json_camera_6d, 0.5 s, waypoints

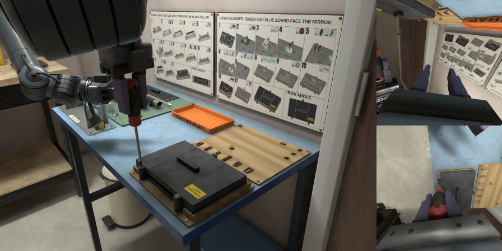R -116 -43 590, 4 91 41, 71 -31 63, 31. L -133 -96 761, 99 1 -12, 11 -42 90, 44. Base. Camera 385, -3 -91 -41
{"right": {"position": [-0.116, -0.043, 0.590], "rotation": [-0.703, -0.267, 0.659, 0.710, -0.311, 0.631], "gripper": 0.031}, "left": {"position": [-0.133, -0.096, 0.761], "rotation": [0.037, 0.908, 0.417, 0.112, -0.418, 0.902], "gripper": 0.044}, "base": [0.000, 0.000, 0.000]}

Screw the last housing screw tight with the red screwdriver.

{"right": {"position": [-0.120, -0.045, 0.585], "rotation": [-0.990, 0.085, -0.113, -0.138, -0.406, 0.903], "gripper": 0.000}, "left": {"position": [-0.134, -0.096, 0.761], "rotation": [0.037, 0.908, 0.417, 0.113, -0.418, 0.901], "gripper": 0.044}, "base": [0.000, 0.000, 0.000]}
